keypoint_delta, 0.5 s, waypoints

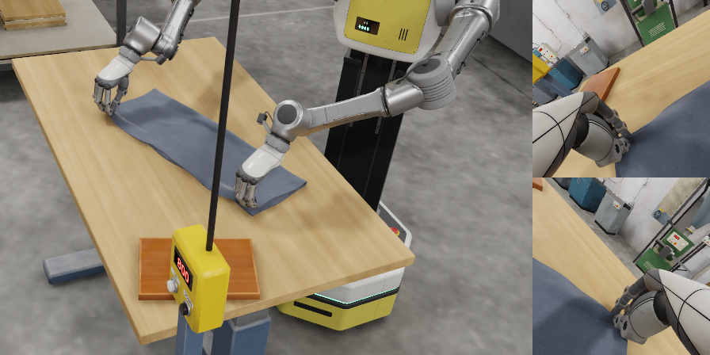R -301 1114 1760, -6 100 -7, -65 -9 -75, 0, tips 19 50 131, 26 63 136, 5 59 134, -11 55 131. L 95 1113 1412, -1 100 -1, 65 1 76, 0, tips 18 -47 132, 25 -62 136, 6 -59 134, -11 -54 131. Camera 1143, 8 59 80, 99 -13 0

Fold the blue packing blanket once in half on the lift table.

R509466513t504533480i494474488m500487494r500500500 L509465509501501500501501500t505463478i495529486m500512494r500501500
